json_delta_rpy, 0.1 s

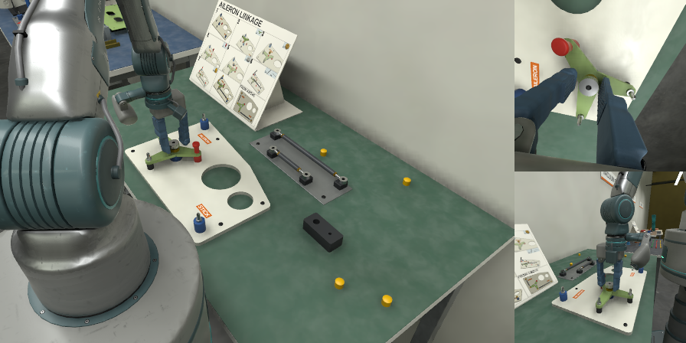R 346 426 52, 0 0 -100, -100 5 0, 38. Base. Camera -3 -411 684, 47 61 -64, 79 -62 -1

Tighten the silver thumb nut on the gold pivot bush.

{"arm": {"position": {"x": 1.7, "y": -2.0, "z": -0.3}, "rotation": {"roll": 0.1, "pitch": -0.1, "yaw": 7.9}}}
